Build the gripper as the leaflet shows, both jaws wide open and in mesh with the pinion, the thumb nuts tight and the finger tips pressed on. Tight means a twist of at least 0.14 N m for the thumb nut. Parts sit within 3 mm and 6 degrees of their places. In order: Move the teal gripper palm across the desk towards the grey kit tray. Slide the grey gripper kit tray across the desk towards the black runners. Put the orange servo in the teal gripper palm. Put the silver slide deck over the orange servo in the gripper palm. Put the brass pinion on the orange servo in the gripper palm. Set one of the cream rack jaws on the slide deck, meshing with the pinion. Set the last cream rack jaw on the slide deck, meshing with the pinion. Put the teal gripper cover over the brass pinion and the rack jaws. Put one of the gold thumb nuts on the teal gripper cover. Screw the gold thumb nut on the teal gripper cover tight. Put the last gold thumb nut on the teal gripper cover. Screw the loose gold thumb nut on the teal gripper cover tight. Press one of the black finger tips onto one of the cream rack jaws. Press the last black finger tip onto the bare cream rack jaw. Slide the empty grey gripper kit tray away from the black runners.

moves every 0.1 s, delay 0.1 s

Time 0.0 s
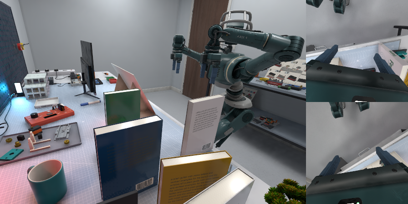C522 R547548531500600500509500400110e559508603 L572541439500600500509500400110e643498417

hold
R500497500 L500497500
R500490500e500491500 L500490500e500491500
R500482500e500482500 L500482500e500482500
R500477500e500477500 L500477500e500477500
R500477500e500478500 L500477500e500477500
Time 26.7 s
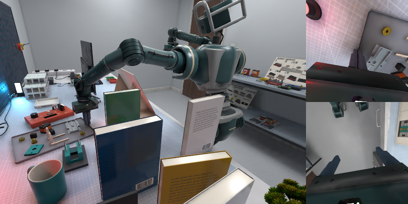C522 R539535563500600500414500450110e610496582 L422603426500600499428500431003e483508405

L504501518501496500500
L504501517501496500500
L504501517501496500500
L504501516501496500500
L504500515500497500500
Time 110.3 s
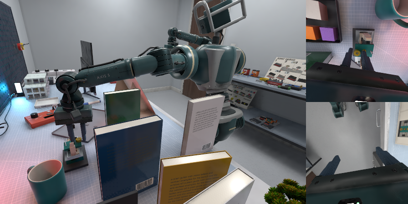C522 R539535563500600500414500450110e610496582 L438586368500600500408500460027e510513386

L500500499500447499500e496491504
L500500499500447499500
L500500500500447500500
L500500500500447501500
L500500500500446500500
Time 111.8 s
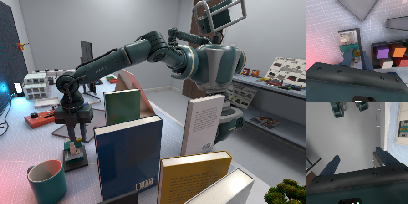C522 R539535563500600500414500450110e610496582 L438586367500600500597500523027e504502391

L500500500500447500500e493490508
L500499500500447500500
L500500500500447500500
L500500500500451501500
L500500500500469500500
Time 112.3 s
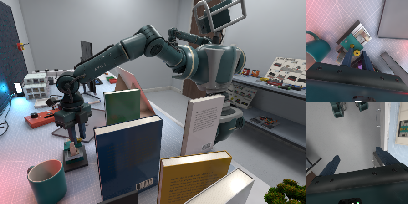C522 R539535563500600500414500450110e610496582 L439586367500600500535500594027e500497395

L500500500500488500500
L500500500
hold
L500500500500501500473
hold
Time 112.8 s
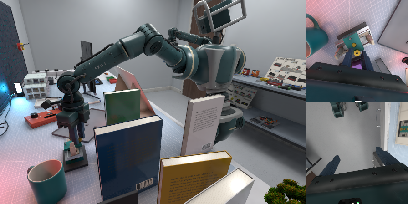C522 R539535563500600500414500450110e610496582 L439586367500600500517500599027e499496396

L500500500
hold
L500500500500504500500
L500500500500522500500
L500500500500541500500
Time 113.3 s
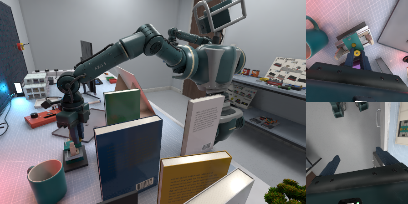C522 R539535563500600500414500450110e610496582 L439586367500600500523500597019e499496396

L500500500500551500500
L500500500500553500500e505507494
L500500500500553500500
L500500500500553500500
L500500500500553500500
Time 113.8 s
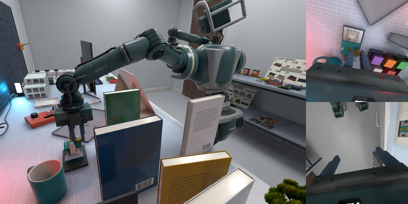C522 R539535563500600500414500450110e610496582 L438586367500600500592500539019e503500392

L500500500500553500500
L500500500500554500500
L500500500500554500500
L500500500500553500500
L500500500500553500500e503506497
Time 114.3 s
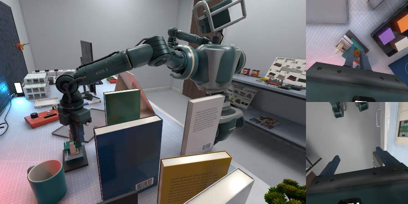C522 R539535563500600500414500450110e610496582 L438586367500600500583500444019e506505389

L500500500500553500500
L500500500500553500500
L500500500500553500500
L500500500500553500500
L500500500500553500500
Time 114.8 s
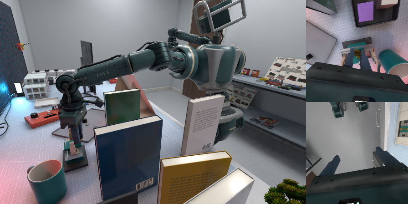C522 R539535563500600500414500450110e610496582 L438586368500600500499500400019e508509387

L500500500500553500500
L500500500500554500500
L500500500500554500500e501504499
L500500500500553500500
L500500500500553500500
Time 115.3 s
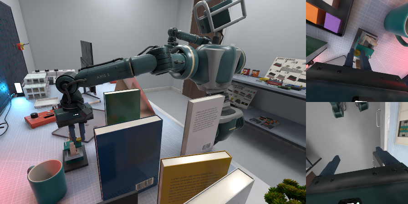C522 R539535563500600500414500450110e610496582 L438586368500600500416500446019e509512386

L500500500500553500500
L500500500500553500500
L500500500500553500500
L500500500500553500500
L500500500500554500500
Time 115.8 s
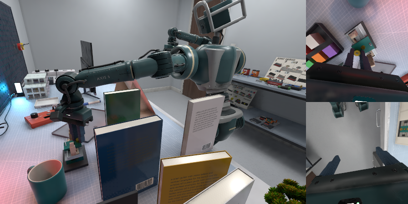C522 R539535563500600500414500450110e610496582 L439586368500600500408500540019e510515385

L500500500500550500500
L500500500500531500500
L500500500500512500500
L500500500500502500500
hold
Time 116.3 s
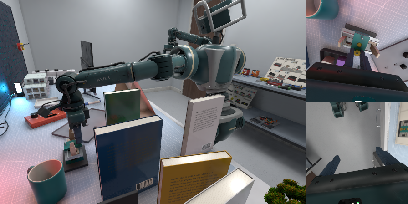C522 R539535563500600500414500450110e610496582 L439586368500600500446500584019e510517385

L500500500500500500515
L500500500500500500509
hold
hold
L500500500500496500500
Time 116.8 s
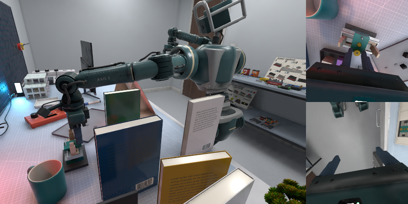C522 R539535563500600500414500450110e610496582 L439586368500600500445500584028e510517385

L499500500500478500500e497496501
L499500500500458500500
L500500500500449500500
L501500500500447500500
L500500500500447500500
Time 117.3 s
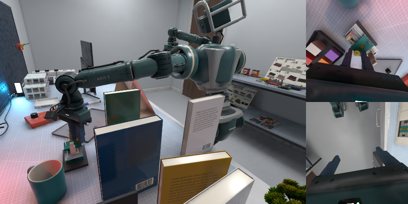C522 R539535563500600500414500450110e610496582 L438586368500600500407500537028e510516386

L500500500500447500500
L500500500500447500500e497492502
L500500500500446500500
L500500500500447500500
L500500500500447500500
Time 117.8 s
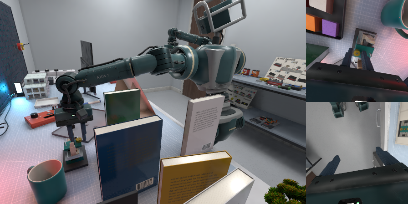C522 R539535563500600500414500450110e610496582 L438586368500600500418500443028e509513386

L500500500500447500500
L500500500500447500500
L500499500501447500500
L500499500501446500500e496492503
L500500500500446500500
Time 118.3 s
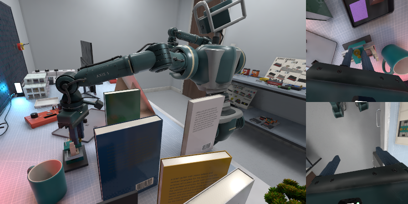C522 R539535563500600500414500450110e610496582 L438586367500600500502500400028e508510387

L500500500500447500500
L500500500500447500500
L500500500500447500500
L500500501500447500500
L500500501500447500500e496490505
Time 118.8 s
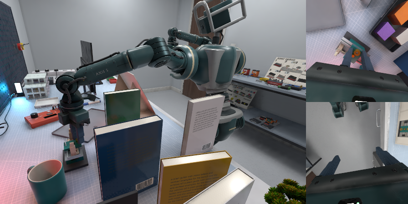C522 R539535563500600500414500450110e610496582 L438586367500600500585500447028e506506389

L500500500500447500500
L500500500500447500500
L500500500500446500500
L500500500500447500500e493491507
L500500500500447500500
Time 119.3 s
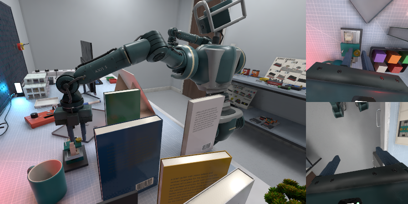C522 R539535563500600500414500450110e610496582 L438586367500600500591500542028e503501391

L500500500500447500500
L500500500500447500500
L500499499500450500500
L500499500500469500500
L500500500500488501500
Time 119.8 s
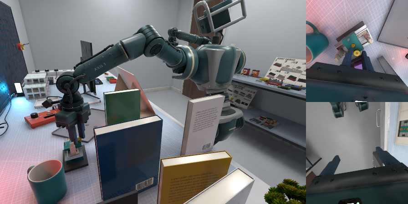C522 R539535563500600500414500450110e610496582 L439586367500600500521500598028e500497395

hold
hold
L500500500500501499473
hold
hold
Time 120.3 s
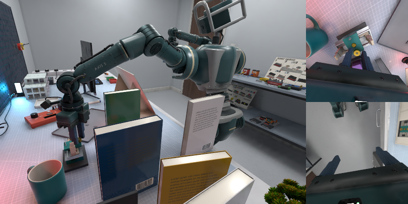C522 R539535563500600500414500450110e610496582 L439586367500600500517500599023e500496395

hold
L500500500500504500500
L500500500500522500500
L500500500500542501500
L500500500500551501500e506505494
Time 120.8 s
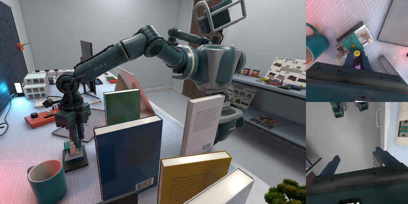C522 R539535563500600500414500450110e610496582 L439586367500600500538500592019e500497395

L500500499500552500500
L500500499500553500500
L500500499500553500500
L500500500500554500500
L500500500500553500500
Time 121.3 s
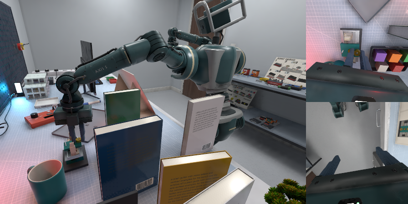C522 R539535563500600500414500450110e610496582 L438586367500600500598500520019e503501391

L500500500500553500500
L500500499500553500500
L500500499500554500500
L500500500500553500500e503506497
L500500500500553500500
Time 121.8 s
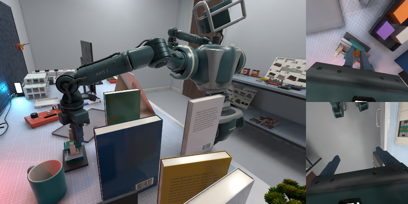C522 R539535563500600500414500450110e610496582 L438586367500600500570500429019e506506388

L500500500500553500500
L500500500500554500500
L500500500500553500500
L500500500500553500500
L500499500500554500500
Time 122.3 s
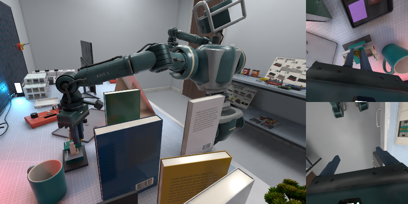C522 R539535563500600500414500450110e610496582 L438586368500600500480500402019e508510387

L500499500500553500500e501503499
L500499500500553500500
L500500500500553500500
L500500501500554500500
L500500501500554500500
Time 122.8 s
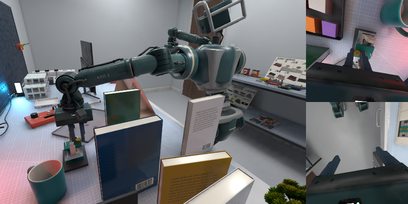C522 R539535563500600500414500450110e610496582 L438586368500600500407500463019e509513386

L500500500500553500500
L500500500500553500500
L501500500500553500500
L501500500500554500500
L500500500500550500500
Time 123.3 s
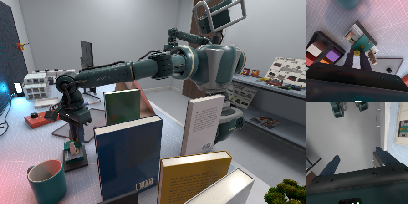C522 R539535563500600500414500450110e610496582 L439586368500600500418500557019e510516385

L500500500500531500500
L500500500500511500500
L501500500500502500500
hold
L501500500500500500514
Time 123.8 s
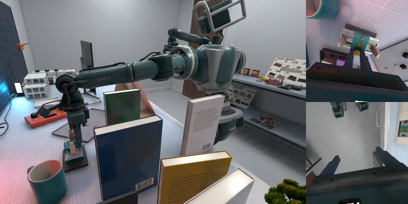C522 R539535563500600500414500450110e610496582 L439586368500600500445500584019e510518385

L500500500500500500508
hold
L500500500
L500500500500496500500
L500500500500478500500e499494501
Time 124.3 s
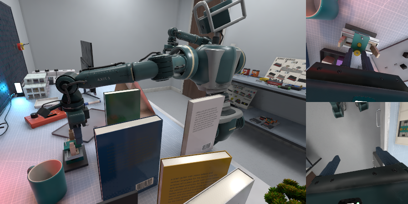C522 R539535563500600500414500450110e610496582 L439586368500600500445500583027e510518385

L500500500500459500500
L500500500500450500500
L500500500500447500500
L500500500500447500500
L500500500500448500500
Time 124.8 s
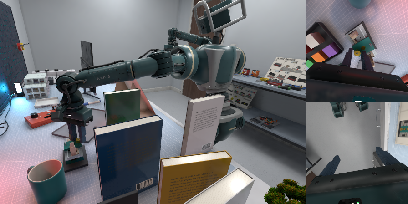C522 R539535563500600500414500450110e610496582 L439586368500600500402500519027e510515386

L500500500500448500500
L500499500500447500500
L500499500500447500500
L499500500500447500500e497492503
L499500500501448500500
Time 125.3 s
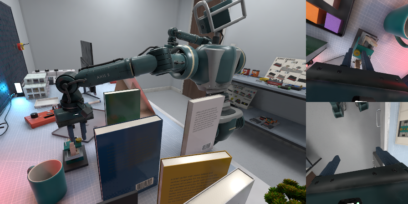C522 R539535563500600500414500450110e610496582 L438586368500600500429500429027e509513386

L500500500501448500500
L501500500500447500500
L501500500500447500500
L500500500500448500500
L500500500500448500500
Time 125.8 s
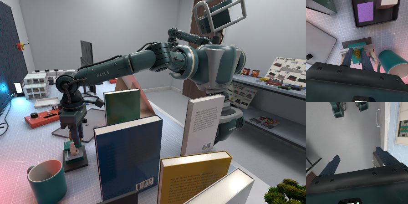C522 R539535563500600500414500450110e610496582 L438586367500600500519500402027e508509387

L500500500500447500500e496490504
L500500501500447500500
L500500501500447500500
L500500500500448500500
L500499500500448500500
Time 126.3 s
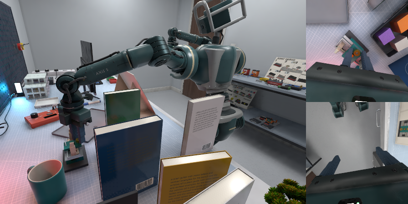C522 R539535563500600500414500450110e610496582 L438586367500600500592500461027e506505389

L500499500500447500500
L500500500500447500500
L500500499500448500500e494490507
L500500500500448500500
L500500500500447500500
